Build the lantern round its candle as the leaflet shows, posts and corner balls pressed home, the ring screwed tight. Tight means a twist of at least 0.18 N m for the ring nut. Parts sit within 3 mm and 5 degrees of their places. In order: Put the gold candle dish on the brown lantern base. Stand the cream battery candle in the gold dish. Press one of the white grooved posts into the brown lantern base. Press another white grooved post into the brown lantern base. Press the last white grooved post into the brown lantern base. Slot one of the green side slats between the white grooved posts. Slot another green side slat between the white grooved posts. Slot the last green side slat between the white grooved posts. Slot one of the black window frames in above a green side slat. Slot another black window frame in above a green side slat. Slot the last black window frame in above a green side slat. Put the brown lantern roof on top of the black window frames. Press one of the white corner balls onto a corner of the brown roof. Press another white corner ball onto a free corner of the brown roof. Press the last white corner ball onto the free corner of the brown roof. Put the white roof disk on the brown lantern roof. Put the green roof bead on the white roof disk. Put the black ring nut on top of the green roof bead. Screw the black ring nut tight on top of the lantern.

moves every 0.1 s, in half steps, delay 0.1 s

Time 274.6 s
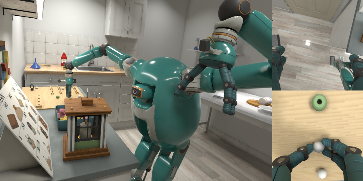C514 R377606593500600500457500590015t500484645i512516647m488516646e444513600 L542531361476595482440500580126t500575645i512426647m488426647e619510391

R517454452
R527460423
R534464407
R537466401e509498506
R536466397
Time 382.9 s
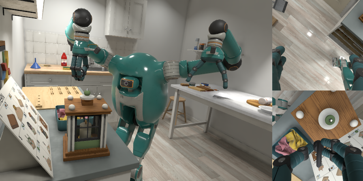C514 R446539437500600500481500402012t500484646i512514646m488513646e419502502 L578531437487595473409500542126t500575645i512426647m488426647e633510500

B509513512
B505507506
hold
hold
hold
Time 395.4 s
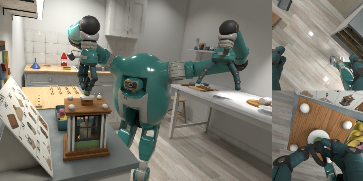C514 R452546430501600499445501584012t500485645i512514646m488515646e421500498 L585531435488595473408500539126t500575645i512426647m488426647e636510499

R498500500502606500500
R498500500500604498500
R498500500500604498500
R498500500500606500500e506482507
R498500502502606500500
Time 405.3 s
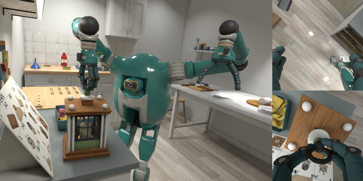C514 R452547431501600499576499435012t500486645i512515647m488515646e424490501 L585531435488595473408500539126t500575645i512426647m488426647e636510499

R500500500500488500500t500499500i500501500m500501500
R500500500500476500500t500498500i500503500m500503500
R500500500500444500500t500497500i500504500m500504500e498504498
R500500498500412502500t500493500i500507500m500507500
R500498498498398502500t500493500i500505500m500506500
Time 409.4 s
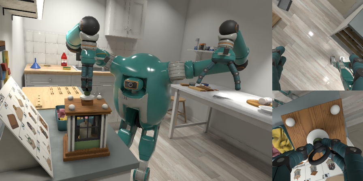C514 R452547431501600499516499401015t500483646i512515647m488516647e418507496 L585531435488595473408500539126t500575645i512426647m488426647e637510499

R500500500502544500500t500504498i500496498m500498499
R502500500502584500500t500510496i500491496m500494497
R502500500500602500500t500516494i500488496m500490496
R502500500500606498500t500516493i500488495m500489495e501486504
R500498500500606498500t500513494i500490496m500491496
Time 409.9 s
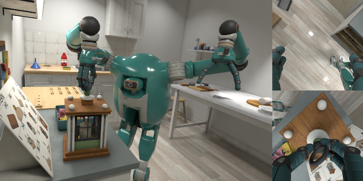C514 R452547431500600499456499410012t500485645i512514647m488514646e419505496 L585531435488595473408500539126t500575645i512426647m488426647e637510499

R500498498500606500500t500510496i500491497m500493497
R502500498502606500500
R502500498502606498500
R500500498500606498500
R500500498500606500500
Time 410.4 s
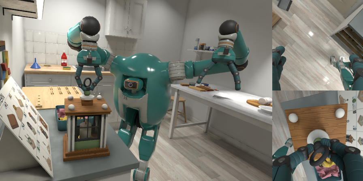C514 R453547430501600499401501489012t500485645i512514647m488514646e419503497 L585531435488595473408500539126t500575645i512426647m488426647e637510499

R500500498500606500500
R500500498500606498500e503484504
R498498498502606498500
R498498500502606500500
R498500500500606500500
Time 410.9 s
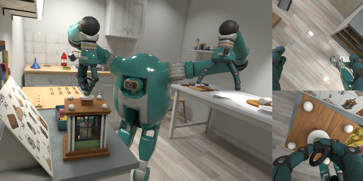C514 R452547430501600499437501577012t500485645i512514647m488514646e421500497 L585531435488595473408500539126t500575645i512426647m488426647e636510499

R498500500500606498500
R498500500502606498500
R498500500502606500500
R498500500500606500500
R498500502500606500500
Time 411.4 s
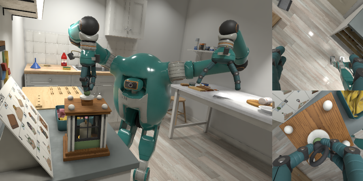C514 R452547430501600499531501595012t500485645i512514647m488514646e421497498 L585531434488595473408500539126t500575645i512426647m488426647e636510499

R498500502500606498500e504482507
R498500502502606498500
R498500502502606498500
R498500502502606500500i500492497
R499500504500606500500
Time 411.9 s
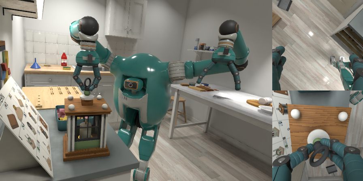C514 R451547430501600499597499526012t500485645i512514647m488514646e423493500 L585531434488595473408500539126t500575645i512426647m488426647e636510499

R501500504500606500500m500492497
R501500504500606498500t500512496i500490497m500491497
R500500502502600498500t500513494i500489496m500490496
R500500502502562500500t500515494i500488496m500489496
R500500500500522500500t500514494
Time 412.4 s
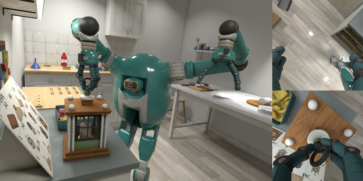C514 R452547431501600499578499438012t500486645i512514647m488514646e424490501 L585531435488595473408500539126t500575645i512426647m488426647e636510499

Rt500509496i500491497m500492497
hold
Rt500507498i500493498m500494498
Rt500503499i500498499m500498499
R500500500500498500500t500499500i500501500m500501500
R500500500500496500500t500498500i500502500m500502500
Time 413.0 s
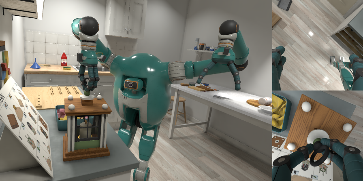C514 R452547431501600499576499435014t500484646i512515647m488515646e424490501 L585531435488595473408500539126t500575645i512426647m488426647e636510499

R500500500500494500500t500497500i500503500m500503500
R500500500500486500500t500496500i500504500m500504500
R500498500500474500500t500489500i500513499m500513500
R500498500500442502500t500487500i500514499m500513500
R500498500498410502500t500489500e496506499
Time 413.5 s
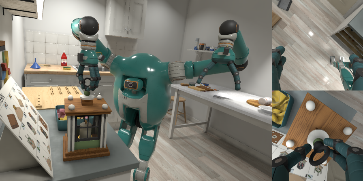C514 R452547431500600499594499465039t500472646i512528646m488528647e424491501 L585531435488595473408500539126t500575645i512426647m488426647e636510499

R500498500498396500500
R500496498500394500500i500502500
R498500498500394502500
R500500498498392502500
R500498500498392500500
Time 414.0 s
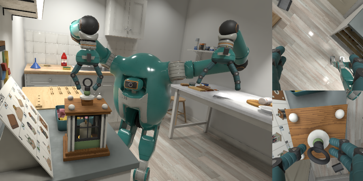C514 R451546431501600499585500552046t500468646i512531646m488531647e422495500 L585531434488595473408500539126t500575645i512426647m488426647e637510499

R500498500500394500500
R500498500500394502500
R502500500498394502500
R502498500498392500500
R500498500500392500500
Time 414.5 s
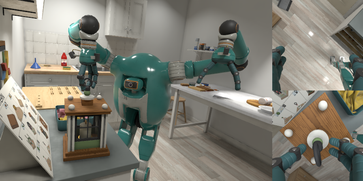C514 R452546430501600499501501600046t500468646i512531646m488531647e420498498 L585531435488595473408500539126t500575645i512426647m488426647e637510499

R500498500500392502500e500504500
R502498500498394502500
R502498502498394500500
R500498502500394500500
R498498500500394502500
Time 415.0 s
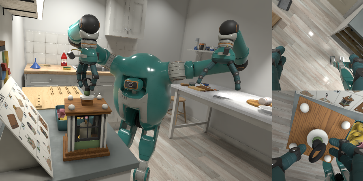C514 R452545431501600499416501554046t500468646i512531646m488531647e420501498 L585531435488595473408500539126t500575645i512426647m488426647e636510499

R500498500498392502500
R500498502498392500500
R500498502500394500500
R500500500500392502500
R500498500500392502500
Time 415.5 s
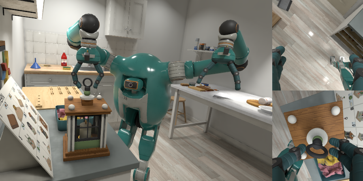C514 R452545431500600499409500457046t500468646i512531646m488531647e419503497 L585531435488595473408500539126t500575645i512426647m488426647e636510499

R500498500500394500500
R500498500498394500500
R498500500498394500500
R498498500500398500500
R500498500500436502500
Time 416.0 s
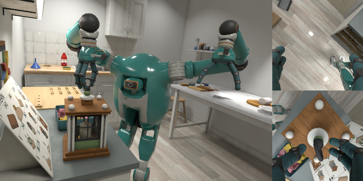C514 R452544431501600499486499401046t500468646i512531646m488531647e419506496 L585531435488595473408500539126t500575645i512426647m488426647e636510499

hold
R500500500
hold
Rt500505500i500496500m500496500
Rm500495500
R500502500t500505500i500496500m500495500
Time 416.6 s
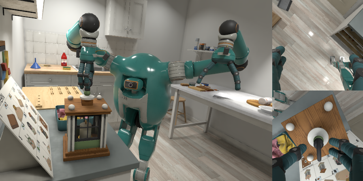C514 R452544431500600499495499400040t500471646i512529646m488528647e419506496 L585531435488595473408500539126t500575645i512426647m488426647e636510499

Rt500505500i500496500m500495500
Rt500505500i500496500m500495500
Rt500505500i500496500m500495500
Rt500505500i500496500m500495500
Rt500505500i500496500m500495500
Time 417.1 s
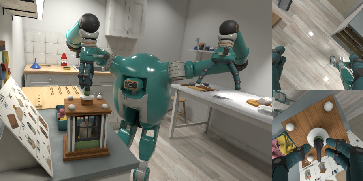C514 R452544431500600499495499400027t500478646i512523646m488521647e419506496 L585531435488595473408500539126t500575645i512426647m488426647e636510499

Rt500505500i500496500m500495500
Rt500505500i500496500m500495500
Rt500505500i500496500m500495500
Rt500505500i500496500m500495500
Rt500505500i500496500m500495500
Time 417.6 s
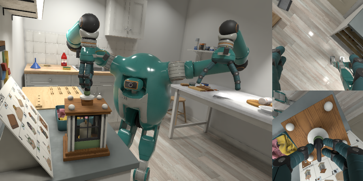C514 R452544431500600499495499400013t500486646i512518646m488514647e419506496 L585531435488595473408500539126t500575645i512426647m488426647e636510499

Rt500505500i500496500m500495500
Rt500500499i500496501m500495500
Rt500499499i500496500m500500499
R500500500500502500500i500495500m500500499
R502500500500516500500t500507498i500497499m500494498e502492502
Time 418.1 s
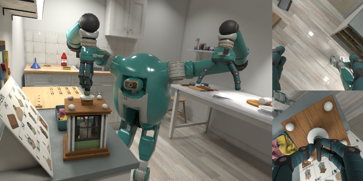C514 R452544431500600499493499400009t500486645i512513647m488513647e419506496 L585531434488595473408500539126t500575645i512426647m488426647e636510499

R502500500500534498500t500509497m500493498
R500500500500554498500t500508498i500497498
R500502500500570500500i500496498m500492497
R500502500502576500500t500506498i500495498m500491497
R500502500502576500500t500507497i500494497
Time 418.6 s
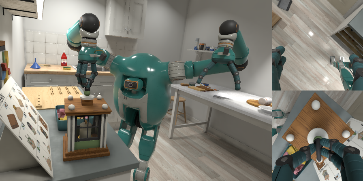C514 R452544431501600499445500416005t500490645i512513646m488511647e419504496 L585531435488595473408500539126t500575645i512426647m488426647e636510499

R500502500500576500500t500508497i500493497m500491496
R500502500500578500500t500509496m500490496
R498502498500578500500i500492497
R498502498500578500500t500510496m500490496
R498502498500576500500t500511495i500491496m500489495
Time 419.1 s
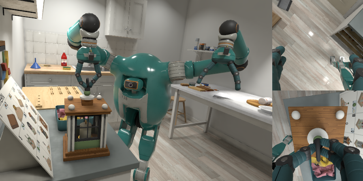C514 R452544431501600499402500481004t500490645i512512646m488510647e419503497 L585531435488595473408500539126t500575645i512426647m488426647e636510499

R498502498500576500500
R498502498500578500500e501490504
R498502500500578500500
R496504501502578500500t500508497i500494497m500491496
R496504499502578500500t500509496
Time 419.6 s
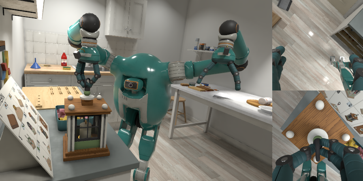C514 R452544431501600499410501545003t500491644i512512646m488510646e420501497 L585531435488595473408500539126t500575645i512426647m488426647e636510499

R496504499500578500500
R496504501500576500500t500511495i500493497m500490496
R496504501502576500500
R496504501502576500500t500513495i500492497m500489496e505488503
R496504501502578500500
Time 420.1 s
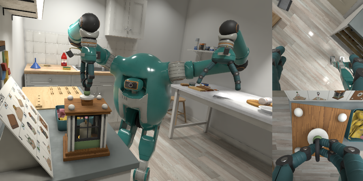C514 R452544430501600499463502593003t500491644i512511645m488509647e420499498 L585531434488595473408500539126t500575645i512426647m488426647e636510499

R496504501502578500500t500514493i500490496m500488494
R496506501502578500500
R496506501502576500500t500516492i500489495m500486493
R496504503502576500500
R495504503502578500500t500517491i500488495m500485493
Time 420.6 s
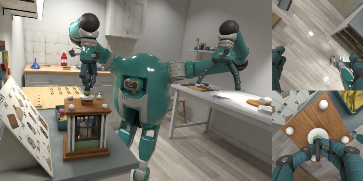C514 R452544430501600498533501594003t500491644i512511646m488509647e421496499 L585531434488595473408500539126t500575645i512426647m488426647e636510499

R495504503502578500500
R496504503502576500500t500519490i500486494m500484492
R496506503502578500500
R496504503502578500500t500520489i500485493m500483491
R497504505502578500500e505486505
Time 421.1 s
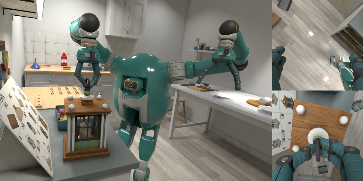C514 R452544430501600498591500541003t500491644i512512646m488510647e422494500 L585531434488595473408500539126t500575645i512426647m488426647e636510499

R497506505502578500500t500521489i500484493m500481491
R497504505502576500500
R499506504502574498500
R498506502502556498500
R498506502502538500500
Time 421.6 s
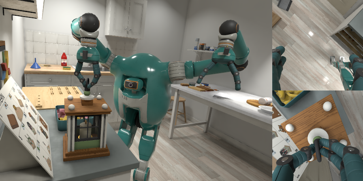C514 R452544431501600499598499481003t500492644i512511646m488512648e423491501 L585531435488595473408500539126t500575645i512426647m488426647e636510499

R498506502502528500500
R500500500500490500500
hold
hold
hold
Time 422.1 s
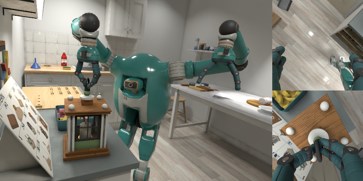C514 R451544431500600499599500483001t500494643i512511646m488512648e424491501 L585531435488595473408500539126t500575645i512426647m488426647e636510499

hold
R500504498500504498500t500514492i500489495m500481491
R500504500500508498500
R500504500500512498500
R500504500500512498500
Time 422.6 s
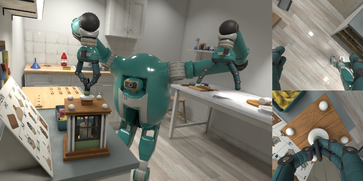C514 R452544431500600498597499478000t500495643i512509645m488513648e424491501 L585531435488595473408500539126t500575645i512426647m488426647e636510499

hold
hold
R500506500502506500500
R500506500502510500500
R500506500500512498500
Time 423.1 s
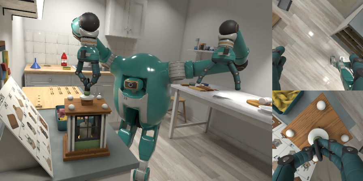C514 R452544431500600499596499472000t500495643i512508645m488513648e424491501 L585531435488595473408500539126t500575645i512426647m488426647e636510499

R500506500500510498500m500479490
R500506500500506500500t500515491m500478489
hold
Rt500516491i500490495m500476488
hold
R500506500500502498500
R500506500500504498500
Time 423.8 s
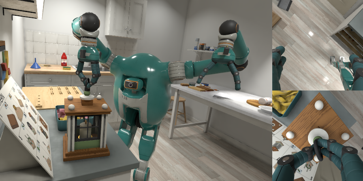C514 R452544431500600498594499467000t500495642i512507644m488514648e424490501 L585531435488595473408500539126t500575645i512426647m488426647e636510499

R500506500502506498500
R500506500502508498500
R500506500500508500500
hold
hold
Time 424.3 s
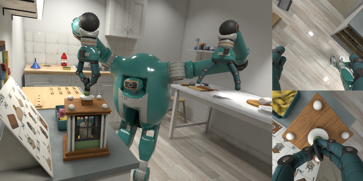C514 R452544431500600499593499462000t500495642i512507644m488514648e424490501 L585531435488595473408500539126t500575645i512426647m488426647e636510499

R500506500500502498500i500492496m500475487
hold
hold
R500500500500500500500
hold
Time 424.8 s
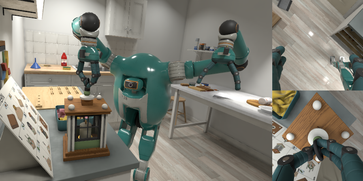C514 R452543431500600498592499462000t500497642i512506644m488513648e424490501 L585531435488595473408500539126t500575645i512426647m488426647e636510499

Rt500515491i500490495m500477489
hold
Rt500513492i500492496m500480491
R498502500t500506497i500497498m500492497
R498506500t500499500i500501500m500501500
R498506500500498498500t500498500i500502500m500502500
R498506500502494498500t500496500i500503500m500502499
R500504500502488500500t500495501i500504500m500503499
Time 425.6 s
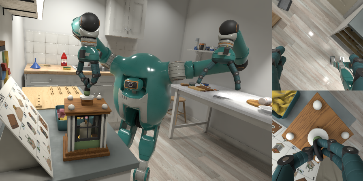C514 R451544431501600498593499464000t500496641i512508644m488516648e424490501 L585531435488595473408500539126t500575645i512426647m488426647e637510499

R500504500500480500500t500483503i500513502m500509499
R500502500500466500500t500473504i500522502m500516499
R500500500500452500500t500472503i500518502m500513499
R500498498498462500500t500485501i500512501
Rt500496501m500502500
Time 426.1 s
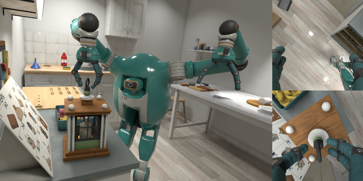C514 R451544431501600498600499493046t500467645i512528646m488531646e423492501 L585531435488595473408500539126t500575645i512426647m488426647e636510499

R500500500500498500500
hold
Rt500502500i500498500m500498500
Rt500505500i500496501m500495500
R502502500t500505500m500495500
Rt500505500i500496500m500495500
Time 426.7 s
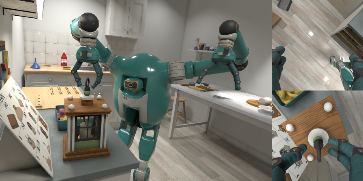C514 R451544431501600498600499494039t500472646i512527647m488527647e423492501 L585531435488595473408500539126t500575645i512426647m488426647e636510499

R500502500t500505500i500495500m500495500
Rt500505500i500494500m500495500
Rt500505500i500495500m500495500
Rt500505500i500495500m500495500
Rt500505500i500494500m500495500
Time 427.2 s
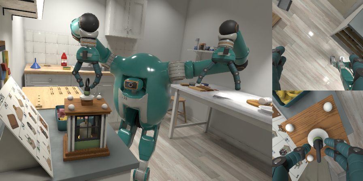C514 R451544431501600498600499494025t500479646i512521647m488521647e423492500 L585531435488595473408500539126t500575645i512426647m488426647e636510499

Rt500505500m500495500
Rt500505500i500495500m500495500
Rt500505500i500494500m500495500
Rt500505500i500494500m500495500
Rt500505500i500494500m500495500
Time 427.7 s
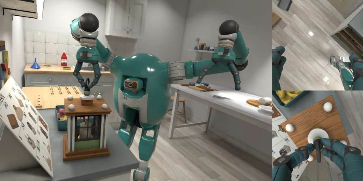C514 R451544431501600498600499494010t500486646i512513647m488514647e423492500 L585531435488595473408500539126t500575645i512426647m488426647e636510499

Rt500505500i500494500m500495500
Rt500501500i500498500m500499500
Rt500508496i500493497m500494497
Rt500517491i500486493m500487494
Rt500524487i500480490m500481491
R500502500500512500500t500521488i500481490m500482491
